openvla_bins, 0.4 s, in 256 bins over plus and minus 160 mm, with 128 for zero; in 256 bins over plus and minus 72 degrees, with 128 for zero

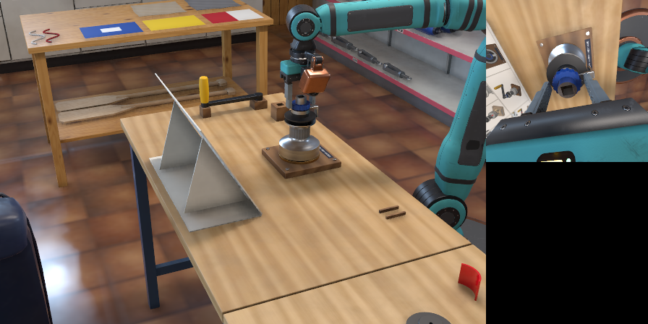R 163 -170 1687, 1 88 47, 93 -19 33, 63. Camera 1648, -2 -88 -47

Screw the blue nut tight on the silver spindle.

128 128 128 128 128 128 95
